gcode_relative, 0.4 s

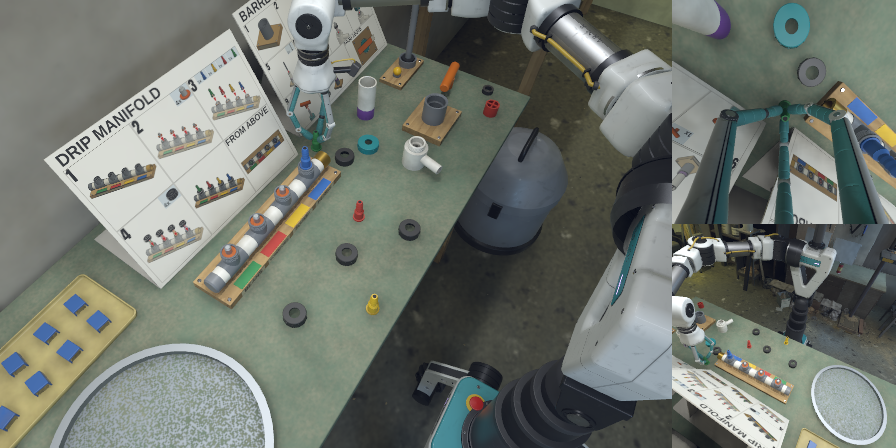R 668 -253 43, -1 0 -100, -13 99 0, 11, tips 0 -9 200, 10 6 200, -12 7 200. Base. Camera 223 403 827, 29 -49 -82, -85 -52 1

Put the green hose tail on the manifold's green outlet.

G91 G1 X-1.1 Y9.5 Z32.8 A0.0 B0.0 C-0.1 S0.0
M100 (thumb) 0.0 8.3 -4.3
M100 (index) -12.2 -7.3 -5.6
M100 (middle) 13.4 -8.2 -6.0
